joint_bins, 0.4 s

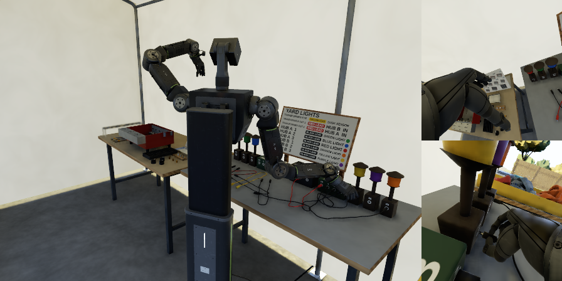R joints 5 6 53 79 -39 -55 91, 303 -635 860, 30 -30 -91, -54 -83 9, 2, tips 15 28 91, 17 46 92, 5 38 53, -9 36 47, -18 35 43. L joints -8 131 35 97 117 -70 29, 480 305 1465, 0 0 -100, -100 0 0, 81, tips 13 10 103, 18 -89 104, 3 -90 105, -11 -90 102, -24 -88 86. Torso joints 890. Base. Camera -1211 -461 1570, 89 37 -28, 38 -92 0

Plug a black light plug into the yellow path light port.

131 130 127 125 127 128 129 0 128 128 128 127 129 129 128 128 128 128 128 128 128 128 128 128 128 128 128 128 128 128 255 128 128 128 128 128 128 128 128 128 128 128 128 128 128 128 128 128 128 128
